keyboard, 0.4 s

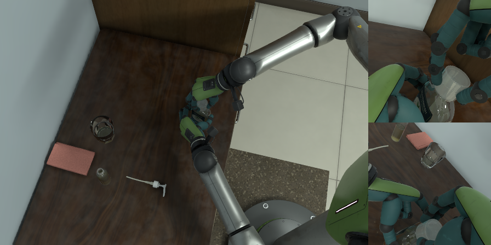R 83 1183 576, 0 100 -1, -100 0 -4, 24, tips 15 26 124, 24 61 125, 6 68 125, -10 43 56, -22 41 51. L 81 1249 584, 41 47 78, 88 1 -47, 60, tips 15 -7 124, 24 -81 126, 7 -83 125, -10 -43 56, -22 -42 51. Camera 1338, 2 92 40, 100 -2 0

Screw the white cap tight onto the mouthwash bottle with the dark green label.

R> a2 w1 e32 x18 thumb 1 0 0 middle 0 -1 -1 little 0 1 0 L> x15 thumb 1 -1 0 middle 0 -1 1
